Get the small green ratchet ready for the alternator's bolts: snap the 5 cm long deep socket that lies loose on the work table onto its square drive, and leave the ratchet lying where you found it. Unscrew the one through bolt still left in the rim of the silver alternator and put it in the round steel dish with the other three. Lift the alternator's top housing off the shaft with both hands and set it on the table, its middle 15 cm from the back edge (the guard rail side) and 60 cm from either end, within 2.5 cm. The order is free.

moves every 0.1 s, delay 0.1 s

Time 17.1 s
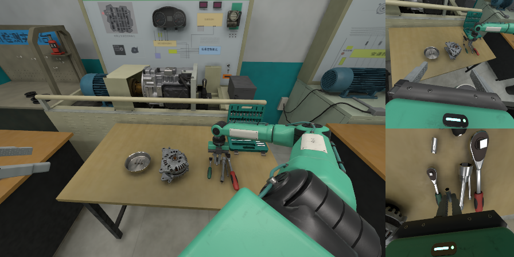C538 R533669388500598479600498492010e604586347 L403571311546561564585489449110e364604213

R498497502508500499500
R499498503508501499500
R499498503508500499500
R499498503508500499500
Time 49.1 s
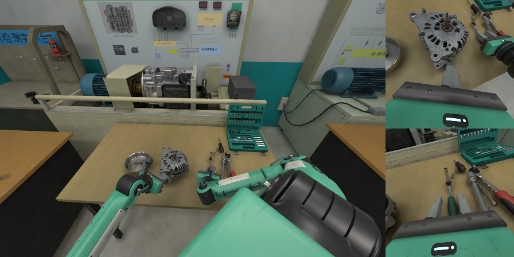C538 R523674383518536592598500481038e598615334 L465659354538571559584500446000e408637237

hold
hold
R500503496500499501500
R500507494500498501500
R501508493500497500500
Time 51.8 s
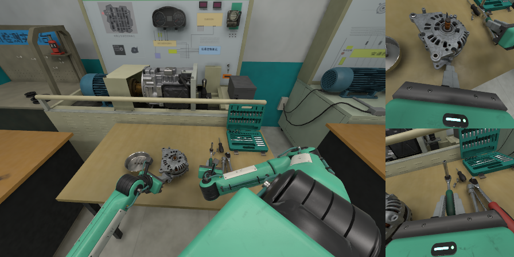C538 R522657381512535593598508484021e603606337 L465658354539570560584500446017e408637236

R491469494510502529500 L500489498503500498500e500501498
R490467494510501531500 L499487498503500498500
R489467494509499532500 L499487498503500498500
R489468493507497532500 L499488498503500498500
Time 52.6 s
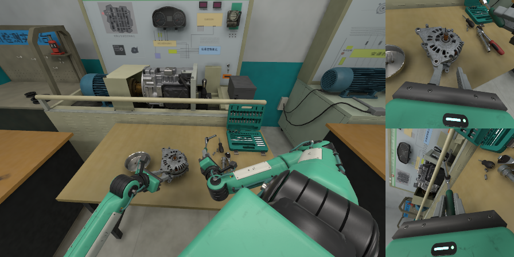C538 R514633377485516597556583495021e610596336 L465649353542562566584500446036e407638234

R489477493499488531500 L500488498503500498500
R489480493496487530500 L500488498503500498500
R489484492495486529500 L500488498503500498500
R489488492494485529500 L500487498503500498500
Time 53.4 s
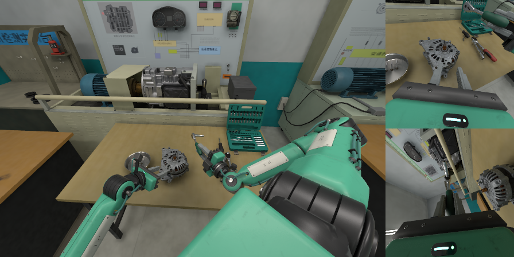C538 R504620371440496580473595485021e616574339 L465640353545554571584500446036e406639232

R491498491486481523500
R491498491485481521500
R492498491484480520500
R492499491482479519500
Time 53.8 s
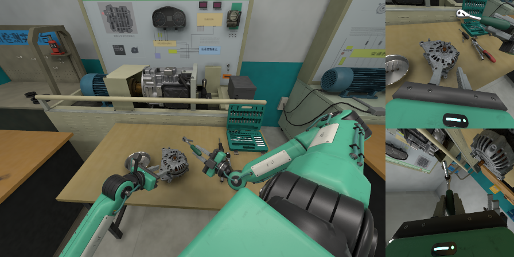C538 R500619367421485559450571451021e616569340 L465639353546553571584500446036e406639231

R492501491481478518500
R493504490481478516500
R493506490481478514500
R494508491480477513500
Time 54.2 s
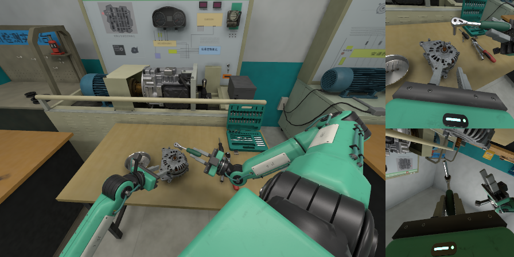C538 R497620364410478538456544422021e616571340 L465639353546553571584500446036e406639231

R494509491481478511500
R496506494488487507500
hold
hold
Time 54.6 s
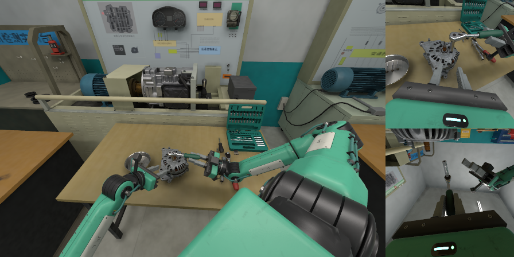C538 R494624361406470517477517404021e615579338 L465639352546553571584500446036e406639231

hold
R500498498e498498503
Re496495506
hold
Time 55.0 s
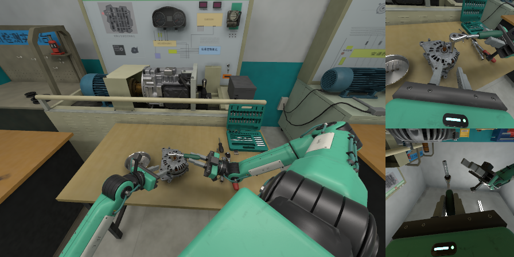C538 R494624361406470517477516404021e614578340 L465639352546553571584500446036e406639231

Re496497505
Re496495506
Re495496506
R500498499500499501500
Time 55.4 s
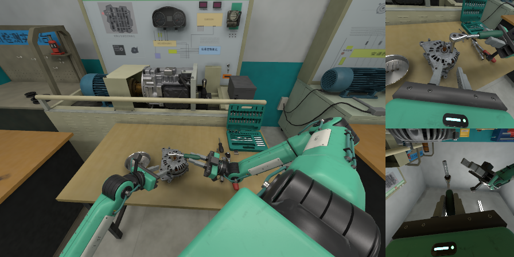C538 R494624361406470517477516404021e613577341 L465639352546553571584500446036e406639231

Re496497505
hold
Re496496505
hold
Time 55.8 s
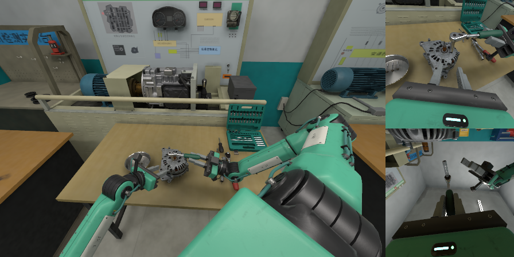C538 R494624361406470517478516404021e611575344 L465639352546553571584500446036e406639231

Re497497504
hold
Re496496505
hold
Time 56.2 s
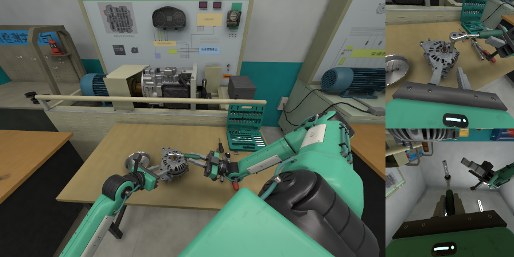C538 R494624361406470517478516404021e610573345 L465639352546553571584500446036e406639231

Re496496505
R500499498
Re495495506
hold
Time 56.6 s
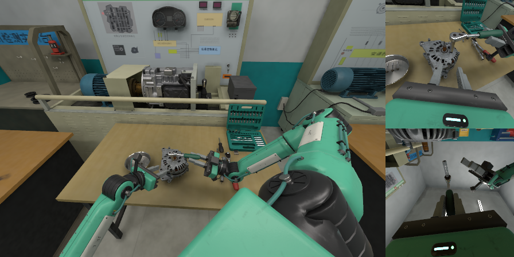C538 R494624361406470517478516404021e609572346 L465639352546553571584500446036e406639231

Re495497505
hold
Re494496506
hold
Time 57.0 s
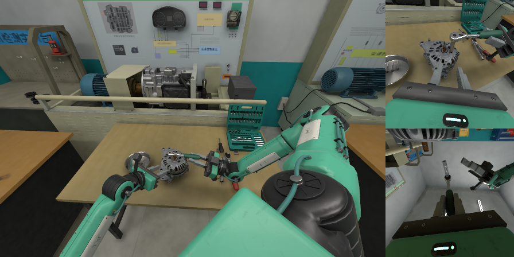C538 R494624361406470517478516404021e607571348 L465639352546553571584500446036e406639231

Re493495507
Re493494507
R499499498499498501500
R498502496495494503500
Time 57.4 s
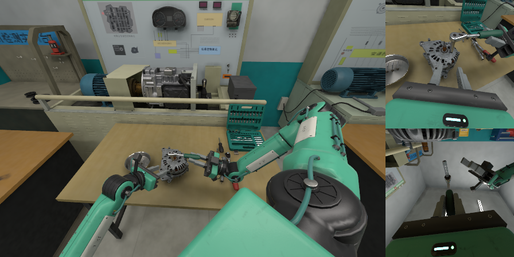C538 R494624361406470517478516404021e604568350 L465639352546553571584500446036e406639231

R498504495492491505500
R497505495491489505500e476501517
R497505495494492504500e471497520
R497503497497496503500e476496516
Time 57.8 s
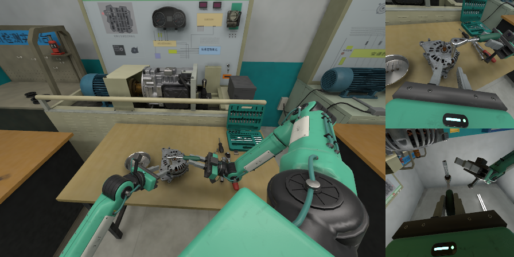C538 R494627359406466508490504401021e598569355 L465639352546553571584500446036e406639231

R499502497
R500500498500499501500
hold
hold
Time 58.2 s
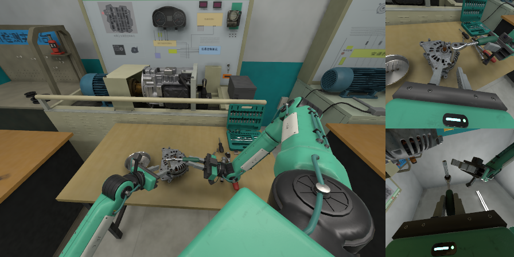C538 R493628359407464505494502400021e592568359 L465639352546553571584500446036e406639231

L500499499
hold
L501499500502501499500
L503498502505501497500
L506497505507500495500
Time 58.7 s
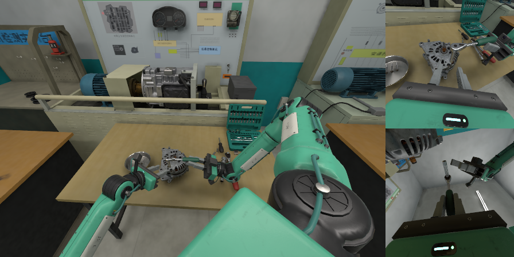C538 R493628359407464505494502400021e592568359 L465639353547551572584500445036e406639231

L509496509510500493500
L510496511512500493500
L509497511510500494500
L509497509507500496500
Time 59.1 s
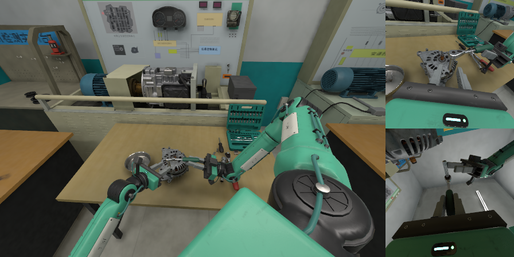C538 R493628359407464505494502400021e592568359 L470638358552534579584500445036e411642230

L508498508504500498500
L506498508
L505498506
L503499504
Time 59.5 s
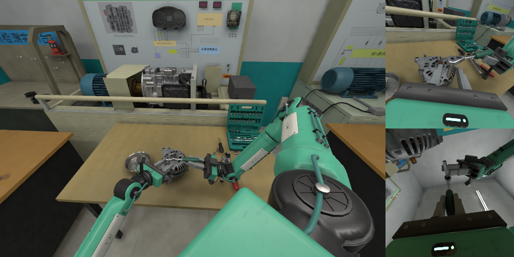C538 R493628359407464505494502400021e592568359 L472637362552530580584500445036e413642232

L501499501
hold
hold
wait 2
L500499499500500500464
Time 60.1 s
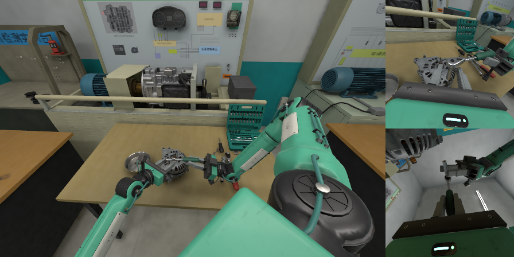C538 R493628359407464505494502400021e592568359 L473638363552531580584500445036e414641233

hold
hold
hold
R500498498499500500500
hold
